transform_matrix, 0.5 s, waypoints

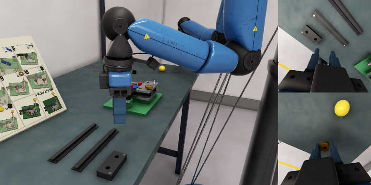R 339 -467 66, 0 0 -100, 69 -72 0, 28. L 287 361 115, 0 0 -100, 57 -82 0, 32. Base. Camera 36 794 379, 38 -85 -37, -91 -42 3
right matrix: 0.721 0.693 0.001 0.339 0.693 -0.721 -0.005 -0.467 -0.003 0.004 -1.000 0.066; gripper: 0.028
left matrix: 0.823 0.568 0.005 0.287 0.568 -0.823 0.002 0.361 0.005 0.001 -1.000 0.115; gripper: 0.032
base: 0.000 0.000 0.000

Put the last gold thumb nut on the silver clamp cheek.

right matrix: 0.455 0.890 0.001 0.339 0.890 -0.455 0.001 -0.419 0.001 0.001 -1.000 0.089; gripper: 0.023
left matrix: 0.821 0.570 0.003 0.287 0.570 -0.821 0.000 0.361 0.002 0.002 -1.000 0.115
base: -0.001 0.000 0.000
